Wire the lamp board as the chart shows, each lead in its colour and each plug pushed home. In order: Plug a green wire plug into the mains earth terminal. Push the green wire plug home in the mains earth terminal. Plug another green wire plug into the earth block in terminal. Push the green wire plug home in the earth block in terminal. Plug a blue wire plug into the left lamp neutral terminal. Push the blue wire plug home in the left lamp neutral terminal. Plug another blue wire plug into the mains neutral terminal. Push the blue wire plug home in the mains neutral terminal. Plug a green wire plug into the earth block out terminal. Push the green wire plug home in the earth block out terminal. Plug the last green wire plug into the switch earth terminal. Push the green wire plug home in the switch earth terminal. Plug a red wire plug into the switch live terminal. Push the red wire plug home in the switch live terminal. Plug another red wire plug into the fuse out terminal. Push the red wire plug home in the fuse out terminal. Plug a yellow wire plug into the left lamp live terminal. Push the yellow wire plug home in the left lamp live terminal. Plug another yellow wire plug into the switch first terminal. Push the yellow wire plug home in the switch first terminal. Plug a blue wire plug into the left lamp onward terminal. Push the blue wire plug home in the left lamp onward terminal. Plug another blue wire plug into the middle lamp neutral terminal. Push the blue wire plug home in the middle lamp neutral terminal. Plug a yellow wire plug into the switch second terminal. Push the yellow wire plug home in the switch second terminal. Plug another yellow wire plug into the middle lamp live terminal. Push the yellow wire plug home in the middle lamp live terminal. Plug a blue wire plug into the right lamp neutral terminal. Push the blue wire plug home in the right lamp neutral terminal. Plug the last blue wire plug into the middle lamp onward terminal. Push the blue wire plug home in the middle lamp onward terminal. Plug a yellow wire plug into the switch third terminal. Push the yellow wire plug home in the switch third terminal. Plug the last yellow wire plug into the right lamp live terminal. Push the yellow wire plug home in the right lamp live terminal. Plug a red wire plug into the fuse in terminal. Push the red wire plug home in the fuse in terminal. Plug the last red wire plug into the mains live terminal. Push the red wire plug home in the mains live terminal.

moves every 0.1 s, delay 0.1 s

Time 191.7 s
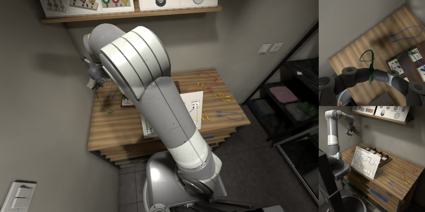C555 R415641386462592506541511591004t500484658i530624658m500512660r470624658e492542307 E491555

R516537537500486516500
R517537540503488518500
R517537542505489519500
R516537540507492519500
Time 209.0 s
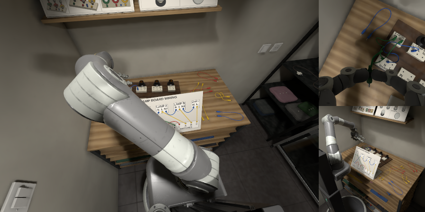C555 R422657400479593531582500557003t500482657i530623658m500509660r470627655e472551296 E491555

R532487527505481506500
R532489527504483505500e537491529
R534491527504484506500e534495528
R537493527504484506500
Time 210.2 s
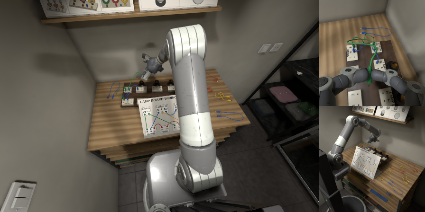C555 R475661427432573506506497600003t500482657i530623658m500509660r470627655e526558343 E491555

R516546481500474512500
R503546475499476510500
R495544472498478509500
R493542476498484507500
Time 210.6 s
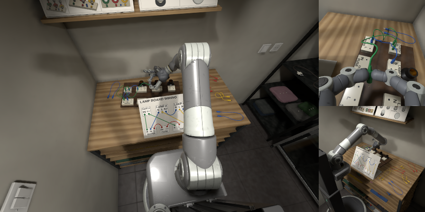C555 R481678420424562481472495596003t500482657i530623658m500509660r470627655e533574354 E491555

R495541483498491504500
R497535490499496501500
R499528496500499500500
R500518499
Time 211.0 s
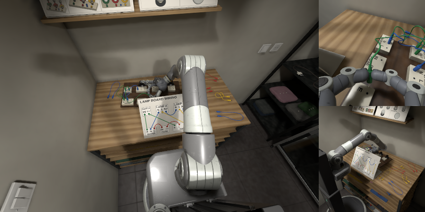C555 R479697411424556467457494590003t500482657i530623658m500509660r470627655e535592361 E491555

hold
R500501500
hold
hold
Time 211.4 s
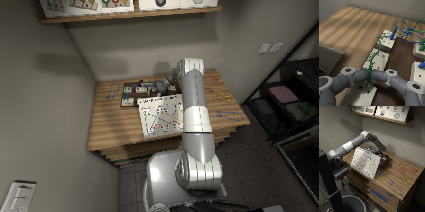C555 R479700411424556467457494590003t500482657i530623658m500509660r470627655e535593362 E491555

R501504501
R504510502
R505512502
R502509501
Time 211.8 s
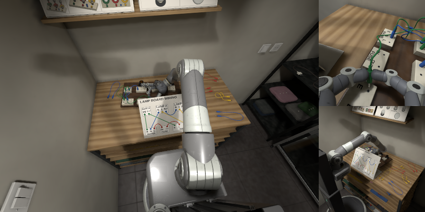C555 R480703412424556467457494590003t500482657i530623658m500509660r470627655e536596363 E491555

R501506500500500500500
R502505501
R504503502500500499500
R505501503501500497500
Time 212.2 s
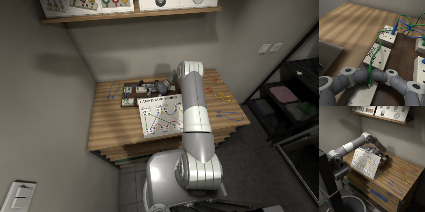C555 R480705412424556467457495590004t500482657i530623658m500509660r470627655e536598363 E491555

R505501503502500495500
R505501502502500495500
R506501503501500495500
R507502504501500495500
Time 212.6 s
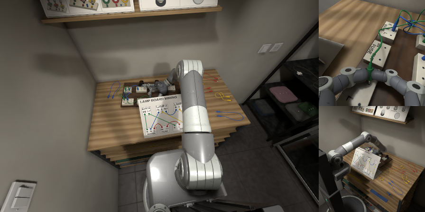C555 R482705413427561468457495590004t500482658i530623658m500509660r470627655e535595363 E491555

R506502504502500494500
R505502503502500494500e490493498
R504502502501500496500
R504503502
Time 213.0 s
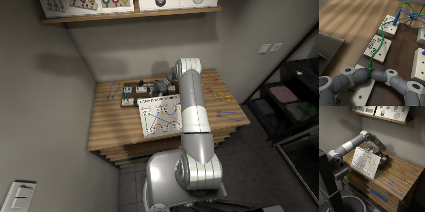C555 R484705414433568470457497590004t500481658i530623658m500509660r470627655e531592362 E491555

R503504502
R502505501
hold
hold
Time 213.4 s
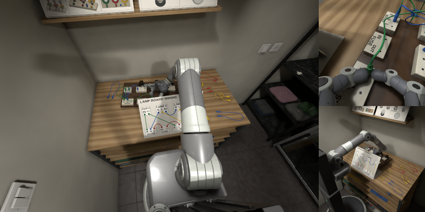C555 R485706415433568470457498590004t500482658i530623658m500509660r470627655e532593362 E491555

hold
hold
hold
hold
hold
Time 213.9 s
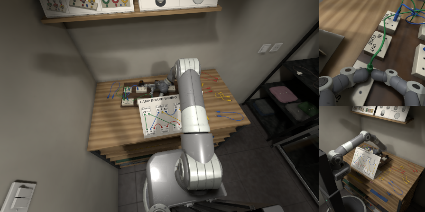C555 R485707415433568470457498590004t500482658i530623658m500509660r470627655e532594362 E491555

hold
hold
R501501500
R501502501
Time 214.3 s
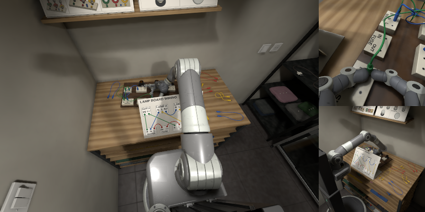C555 R485707415433568470457497590004t500482658i530623658m500509660r470627655e532594362 E491555

R501503501
R501504500
hold
R500503500
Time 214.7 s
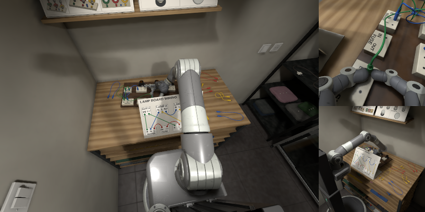C555 R486707415433568470457497590004t500482658i530623658m500509660r470627655e532594362 E491555

hold
R500502500
hold
hold
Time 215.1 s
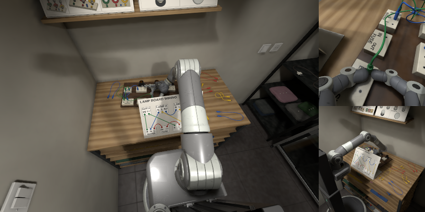C555 R486708415433568470457497590004t500482658i530623658m500509660r470627655e532595362 E491555

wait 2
Rt500504498i500501499m500493496
R500500500t500501500i500501500m500499500
Rt500499500m500501500
Rt500497500m500503500
Rt500496500m500504500
Rt500496500m500504500
Rt500499500
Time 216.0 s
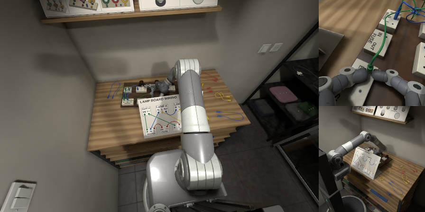C555 R486708415433568470457497590008t500480658i530623659m500511660r470627655e532595362 E491555

Rt500502500
R499496500499500501500t500502500
R498488499498500505500
R497483498497500508500t500501500m500503500r500499501
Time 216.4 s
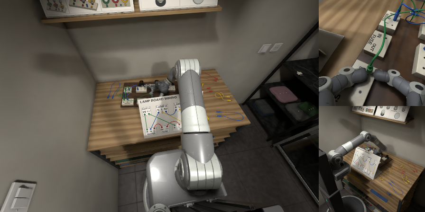C555 R485706415431566469457497590010t500480658i530623659m500513660r470627655e533594362 E491555

R497483497496500508500t500501500
R498488498497500507500
R499494499498500504500t500501500i500502498
Rr500499501
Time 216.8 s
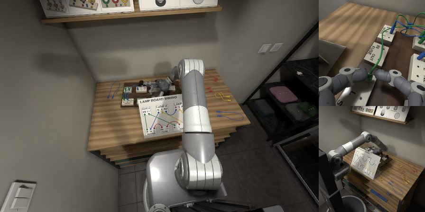C555 R484700414426558467457497590012t500480658i530623659m500516660r470626656e536595362 E491555

Rt500501500
Ri500503497
Rt500505500i500503497m500495500
R499500500t500505500
R498501500t500505500m500495500
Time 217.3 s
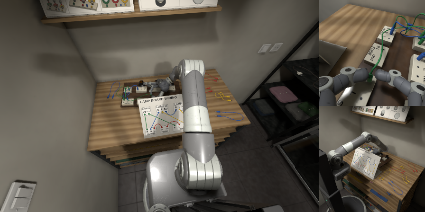C555 R484700414425557466457497590008t500483658i530622660m500514660r470625657e537595362 E491555

R498503500t500504500i500503497m500495500
R500505500t500499500m500498499
R500506500t500502498i500501499m500494497r500498502
R500507500t500503498i500499500m500493496r500496503
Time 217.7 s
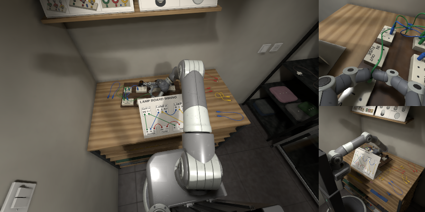C555 R484701414425557466457497590002t500486658i530621660m500510660r470625657e536596363 E491555

R500509499t500504498i500499501r500495504
R500510500i500499501m500493497r500495504
R500511501t500505498m500492496r500493506
R499510501i500499501r500492506
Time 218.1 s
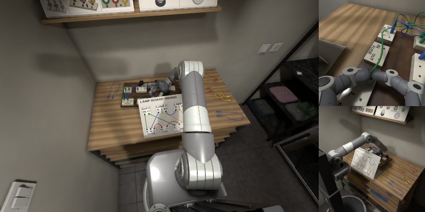C555 R483702414425557466457497590000t500486657i530618663m500509659r470619661e536597363 E491555

R499510500t500506498m500491496r500494504
Ri500498502m500490495r500498501
R500510500t500507498i500498502r500497502
Ri500498502m500489495r500495503
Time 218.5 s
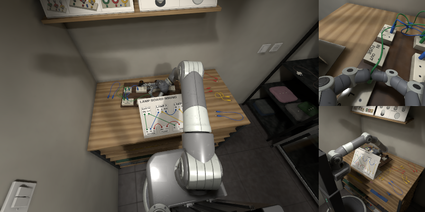C555 R483703414425557466457497590000t500485656i530616664m500509659r470613666e536598364 E491555

hold
Rt500508497i500498501m500488493r500495503
R500508500t500507499i500500499m500490496
R500503500t500494509i500505496m500505507r500505497
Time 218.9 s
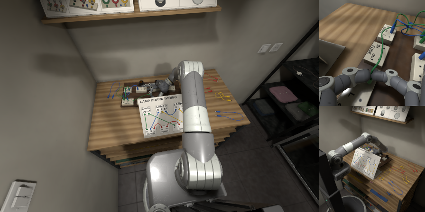C555 R483702414425557466457497590000t500486656i530611668m500509659r470607670e536598364 E491555

R503498502t500477516i500514489m500526516r500514490
R509492504t500465518m500538516r500517488
R516484507501500499500t500466513i500509492m500533511r500513490
R522476510502500496500t500478506i500505496m500522505
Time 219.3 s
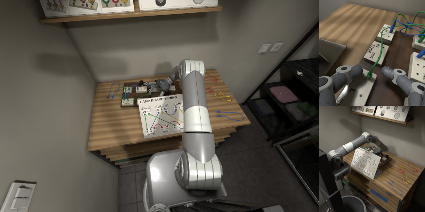C555 R486700415426558466457497590049t500463672i530621660m500536675r470621660e537596363 E491555

R524469511503500492500i500503497
R524461512504500487500t500497499e490464488
R522455512505499480500t500499498i500505496e478456483
R517456508505498472500e464454478
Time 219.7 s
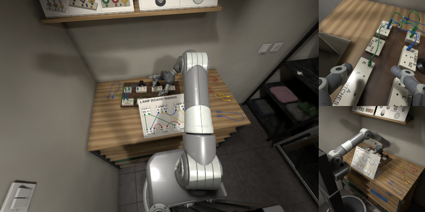C555 R498683421439574471457500590080t500447676i530622660m500551678r470625657e534580357 E491555

R516459508506498469500t500499500i500503497
R524461510506499472500
R538467512505499479500
R551478513504499488500
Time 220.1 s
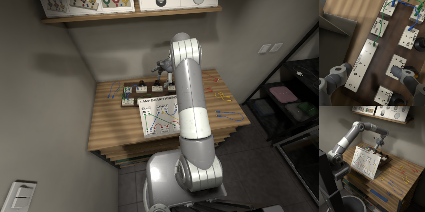C555 R508668425470593477458508590081t500446676i530625657m500551678r470625657e524568350 E491555

R558490512504500495500
R559498510504501497500
R557501509504502497500
R557504509505502496500
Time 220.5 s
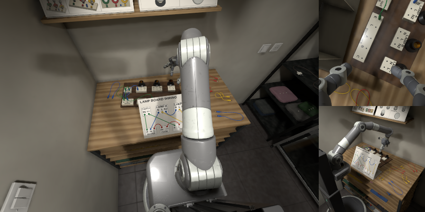C555 R536664431478596484460506591081t500446676i530625657m500551678r470625657e532566349 E491555

R559507509505502496500
R559507509505502496500e520508504
R560506509506503496500e520508503
R559506507506503496500
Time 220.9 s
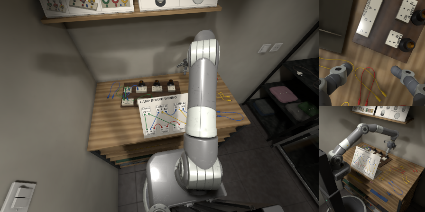C555 R559666434483598491463502593081t500446676i530625657m500551678r470625657e540568351 E491555

R559507506506502496500
R559510507506503496500
R558513508506503496500
R556517507505503496500
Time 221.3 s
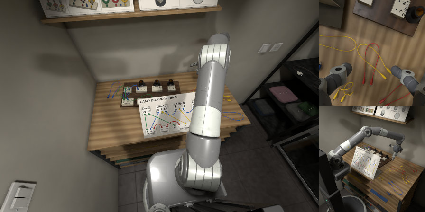C555 R585670438488599500467496594081t500446676i530625657m500551678r470625657e551573352 E491555

R553523507505503496500
R548533506505502496500
R540542505505502496500
R532549505505502496500
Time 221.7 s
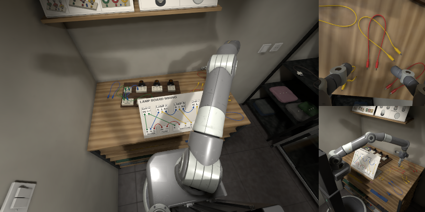C555 R608682441493600507470491595081t500446676i530625657m500551678r470625657e563584354 E491555

R525549504504502497500
R515543503
R507531502
R501515502
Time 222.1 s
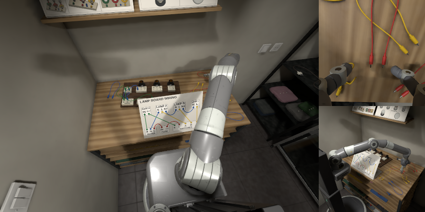C555 R618702442496599510471489595081t500446676i530625657m500551678r470625657e570598356 E491555

hold
R499499500501500499500
hold
hold
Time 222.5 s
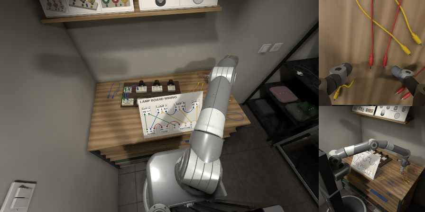C555 R618704443497599511471488595081t500446676i530625657m500551678r470625657e571600357 E491555

R497511501500501500500t500507497m500493496
R495521503500502500500t500512490m500488489
R495527504500502500500t500512488m500487486
R496526504500502500500t500513485m500488486
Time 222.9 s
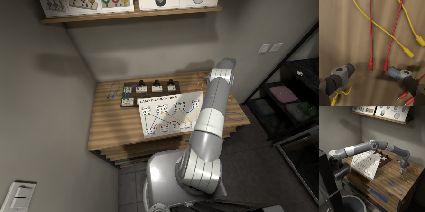C555 R617710443497599511473488596063t500455671i530625657m500541671r470625657e571603357 E491555

R497523501t500511489m500489492
R499518500m500490496
R500509500m500490499
R500504500t500502500m500494499
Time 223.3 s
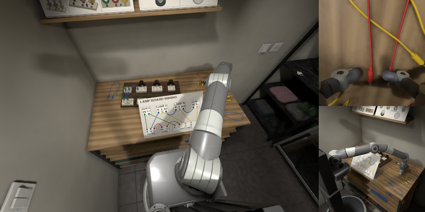C555 R616718444497599511475489596036t500468657i530625657m500528660r470625657e571611358 E491555

Rt500502501m500495500
R500501500t500505502m500496501
Rt500506501m500497501
hold
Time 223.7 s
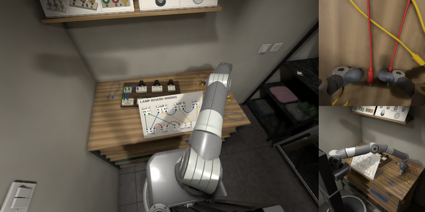C555 R616719444497599511475488596025t500472657i530625657m500520660r470625657e571611358 E491555

Rt500504501
Rt500504500
hold
Rt500500499i500499501m500498499
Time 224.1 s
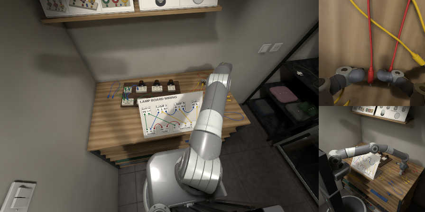C555 R616719444497599511475488596020t500476658i530625657m500520660r470625657e571611358 E491555

Rt500502499i500495505m500494497r500497502
Rt500504498i500493506m500489495r500494505
Rt500509496i500493506m500484492r500493506
Rt500511495i500492506m500483491r500492506
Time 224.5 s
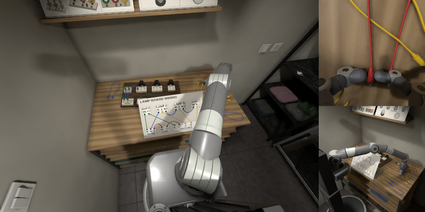C555 R616719444497599511475488596010t500479656i530620661m500512657r470621660e571611358 E491555

Rt500510496i500492506m500487494r500492506
Rt500511495i500492506m500486494r500492506
Rt500512495i500492505r500492505
Rt500513494i500492505m500484492r500492505
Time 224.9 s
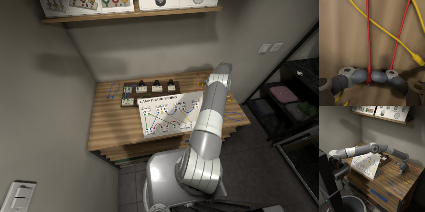C555 R616719444497599511475488596005t500481657i530611668m500509657r470612667e571611358 E491555

Ri500493504m500483491r500492505
Rt500513493i500492504r500492505
hold
Ri500494503r500496502
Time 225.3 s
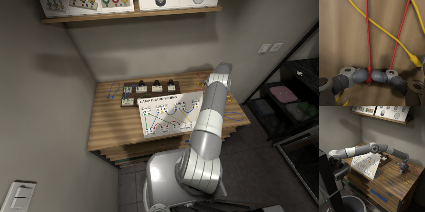C555 R616718444497599511475488596004t500481658i530602673m500509658r470602674e571611358 E491555

Ri500494503
hold
Rr500498500
hold
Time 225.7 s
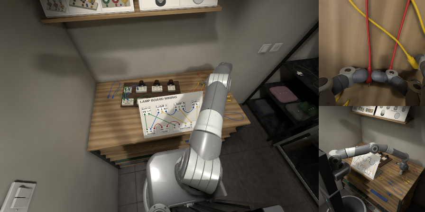C555 R616718444497599511475488596004t500481658i530596676m500509658r470599675e571611358 E491555

Rr500497501
hold
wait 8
Ri500512493r500512493
hold
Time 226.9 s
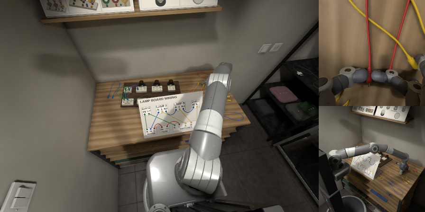C555 R616718444497599512475488596004t500481658i530596676m500509658r470596676e571611358 E491555

Ri500512493r500512493
Ri500512492r500512492
Ri500512492r500512492
Ri500511492r500511492
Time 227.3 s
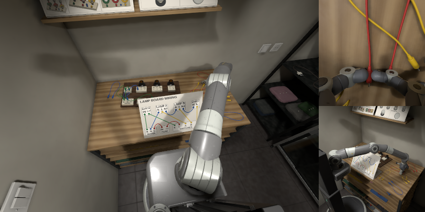C555 R616718444497599511475488596004t500481658i530614665m500509658r470614665e571611358 E491555

Ri500508494r500508494
Ri500506495r500506495
hold
hold
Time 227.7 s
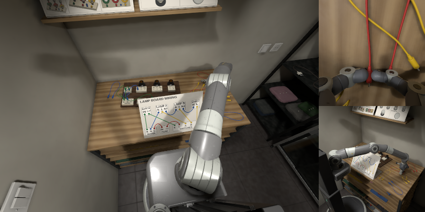C555 R616718444497599511475488596004t500481658i530622659m500509658r470622659e571611358 E491555

R499494499
R498486497499497500500e493486500
R496485493497486499500
R494492490494475497500
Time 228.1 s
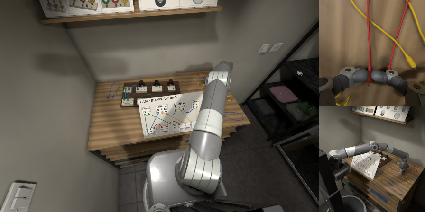C555 R615715443497599510470489595004t500482658i530623658m500509658r470623658e570608358 E491555

R493500489493473496500
R492504489493476496500
R494510492496486498500
R497514497
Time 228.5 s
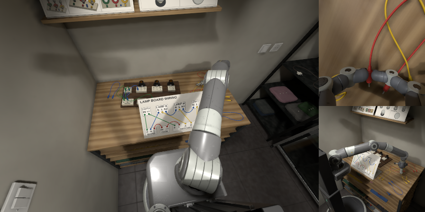C555 R612715438500600501437500578004t500482658i530623658m500509658r470623658e567606359 E491555

R500511499499500500500
hold
hold
hold
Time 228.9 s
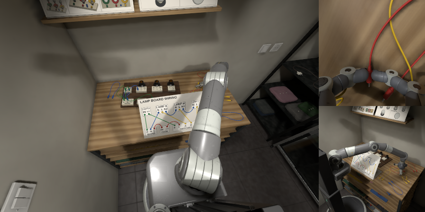C555 R612719438500600500436500577004t500482658i530623658m500509658r470623658e567609359 E491555

Rt500499500i500502499m500504501r500501499
Rt500496500m500513502
Rt500495500m500515502
Rm500511501r500501500
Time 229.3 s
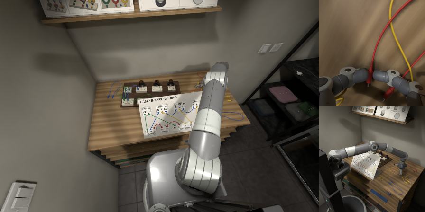C555 R612719438500600500436500577012t500480658i530625656m500515659r470624657e567609359 E491555

Rt500498500m500502500
Rm500498500
Rt500501500
hold
